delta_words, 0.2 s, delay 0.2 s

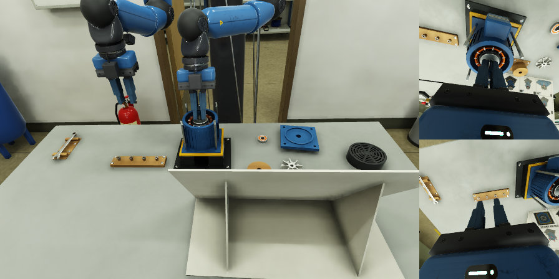R -250 324 603, 0 100 0, 100 0 -4, 23. L -51 371 575, -1 97 -25, 100 0 -4, 11. Camera 525, -4 63 78, 100 6 0

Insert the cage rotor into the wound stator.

R away 1 L right 1 down 1 away 1 tipaway 0 close 11
